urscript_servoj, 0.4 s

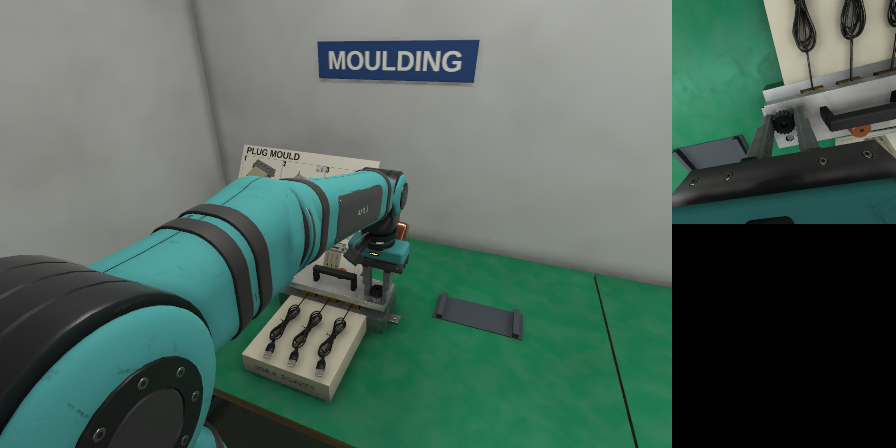R joints 19 -14 121 0 73 2, 476 -140 883, 0 0 -100, 35 94 0, 28. Base. Camera -141 -118 1382, 87 8 -48, 8 -100 -3
servoj([0.3266, -0.2452, 2.1187, 0.0046, 1.2659, 0.0323])
rq_move(190)
set_base([0.000, 0.000, 0.0000])

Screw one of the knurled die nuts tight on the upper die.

servoj([0.3267, -0.2454, 2.1189, 0.0021, 1.2639, 1.0684])
rq_move(201)
set_base([0.000, 0.000, -0.0001])
